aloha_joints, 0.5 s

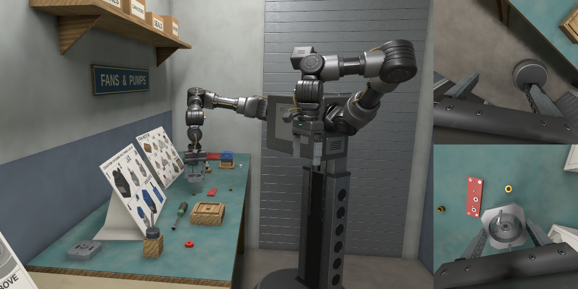R joints 105 46 -120 116 -69 1 81, 460 -326 880, 1 0 -100, 97 -23 1, 80. L joints 145 49 -129 120 -79 32 137, 426 373 1102, 0 0 -100, -26 -97 0, 110. Torso joints 706. Base. Camera 1228 1126 1344, -52 -84 -19, -85 53 0
[2.529, 0.857, -2.253, 2.089, -1.378, 0.553, 2.387, 1.00, 1.830, 0.806, -2.087, 2.033, -1.197, 0.013, 1.417, 0.72, 0.706, 0.000, 0.000, 0.000]

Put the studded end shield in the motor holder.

[2.529, 0.859, -2.254, 2.089, -1.378, 0.552, 2.386, 1.00, 1.847, 0.782, -2.069, 2.035, -1.214, 0.040, 1.458, 0.63, 0.706, 0.000, 0.000, 0.000]
